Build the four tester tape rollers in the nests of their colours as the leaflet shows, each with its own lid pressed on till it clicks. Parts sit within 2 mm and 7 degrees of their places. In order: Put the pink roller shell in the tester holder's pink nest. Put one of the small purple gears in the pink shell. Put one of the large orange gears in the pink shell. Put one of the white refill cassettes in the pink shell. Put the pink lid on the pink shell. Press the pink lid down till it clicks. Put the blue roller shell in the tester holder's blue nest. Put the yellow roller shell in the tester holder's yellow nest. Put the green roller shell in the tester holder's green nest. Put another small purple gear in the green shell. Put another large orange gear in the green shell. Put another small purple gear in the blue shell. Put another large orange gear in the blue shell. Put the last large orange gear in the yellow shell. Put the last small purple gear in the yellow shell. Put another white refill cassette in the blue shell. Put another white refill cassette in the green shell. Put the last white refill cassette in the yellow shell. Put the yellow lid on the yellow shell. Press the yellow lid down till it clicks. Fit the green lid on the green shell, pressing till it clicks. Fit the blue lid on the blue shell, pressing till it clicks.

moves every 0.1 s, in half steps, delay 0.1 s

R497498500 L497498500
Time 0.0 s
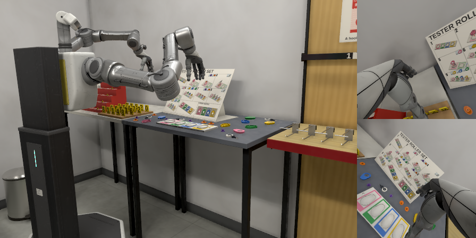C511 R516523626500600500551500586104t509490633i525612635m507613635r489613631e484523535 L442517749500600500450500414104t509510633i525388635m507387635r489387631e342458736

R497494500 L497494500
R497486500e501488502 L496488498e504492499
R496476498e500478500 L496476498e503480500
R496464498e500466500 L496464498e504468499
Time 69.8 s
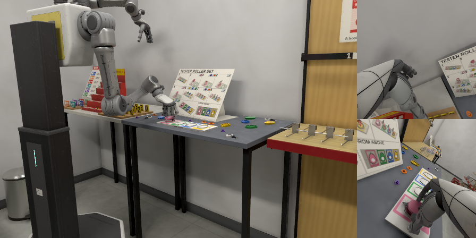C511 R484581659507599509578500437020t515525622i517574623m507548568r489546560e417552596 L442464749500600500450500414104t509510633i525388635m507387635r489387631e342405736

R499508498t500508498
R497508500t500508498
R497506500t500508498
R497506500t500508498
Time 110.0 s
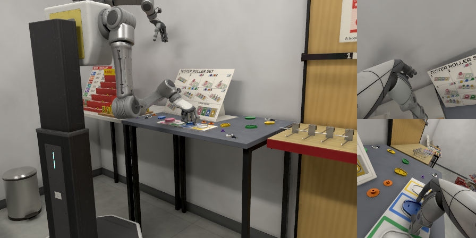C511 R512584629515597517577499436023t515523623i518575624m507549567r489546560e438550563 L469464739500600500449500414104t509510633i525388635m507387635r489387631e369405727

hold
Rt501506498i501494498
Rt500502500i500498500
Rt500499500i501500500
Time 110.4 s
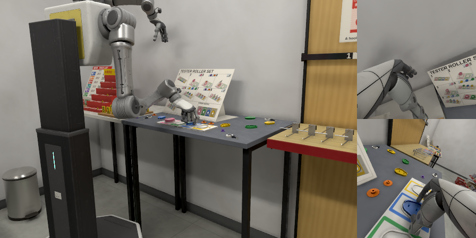C511 R512584629515597517577499436023t515523622i517575624m507549567r489546560e438550563 L469464740500600500449500414104t509510633i525388635m507387635r489387631e369405727

Ri500501500
Rt500499500i500502500
Rt500498500
Rt499496500i499504500
Rt499493503i499508501m500499504r500499503
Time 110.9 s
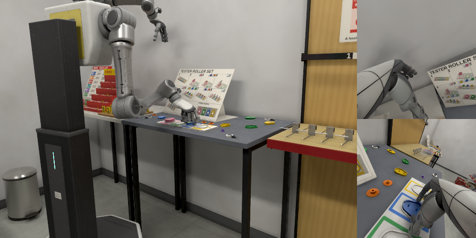C511 R512584629515597517577499436025t515521622i518577624m507549567r489546560e438550563 L469464739500600500449500414104t509510633i525388635m507387635r489387631e369405727

Rt499495503i499507502m500498507r500498506
Rt500498501m500499509r500497507
Rm500499508r500499506
Rt500501499r500500505
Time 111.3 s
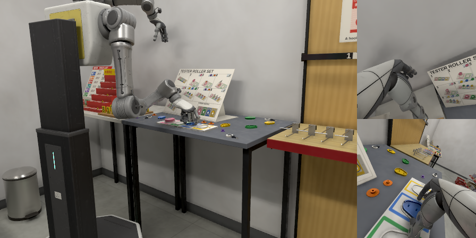C511 R512584629515597517577499436034t514516625i516584626m507547575r489543567e438550563 L469464739500600500449500414104t509510633i525388635m507387635r489387631e369405727

Rm500500503r500500503
R499496498
R499492498
R496486498m500500501
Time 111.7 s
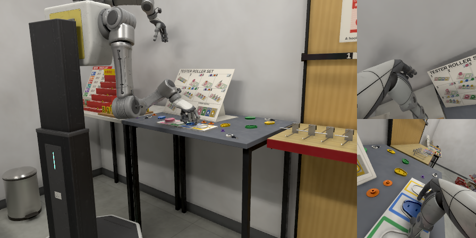C511 R512584629515597517577499436033t514517624i516584626m507547580r489543571e438550563 L469464739500600500449500414104t509510633i525388635m507387635r489387631e369405727

R496480498
R494476495
R491472491
R489474488
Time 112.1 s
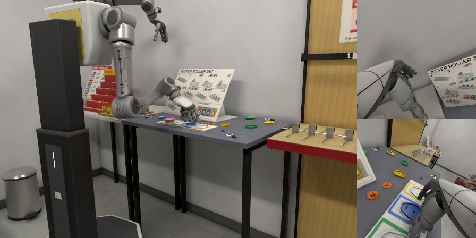C511 R512580628515597517577500436033t514516624i516584626m507547580r489543571e438550563 L469464739500600500449500414104t509510633i525388635m507387635r489387631e369405727

R489480488
R493488493
hold
R497496500
